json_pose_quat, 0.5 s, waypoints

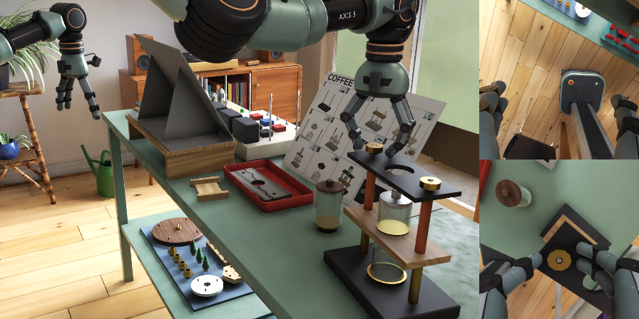R 472 -554 245, -1 0 -100, 15 -99 0, 42, tips 0 -30 145, 12 29 146, -12 30 146. L 389 238 193, 0 0 -100, 0 -100 0, 126, tips 0 75 145, 12 -74 147, -12 -74 147. Base. Camera -304 -889 525, 72 60 -36, 64 -77 0
{"right": {"position": [0.472, -0.554, 0.245], "rotation": [0.000, 0.997, 0.074, -0.003], "gripper": 0.042, "thumb": [0.000, -0.030, 0.145], "index": [0.012, 0.029, 0.146], "middle": [-0.012, 0.030, 0.146]}, "left": {"position": [0.389, 0.238, 0.193], "rotation": [0.001, -1.000, 0.000, 0.001], "gripper": 0.126, "thumb": [0.000, 0.075, 0.145], "index": [0.012, -0.074, 0.147], "middle": [-0.012, -0.074, 0.147]}, "base": [0.000, 0.000, 0.000]}

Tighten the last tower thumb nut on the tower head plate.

{"right": {"position": [0.472, -0.553, 0.244], "rotation": [-0.002, 0.808, 0.590, -0.001], "index": [0.012, 0.030, 0.146]}, "left": {"position": [0.390, 0.238, 0.193]}}
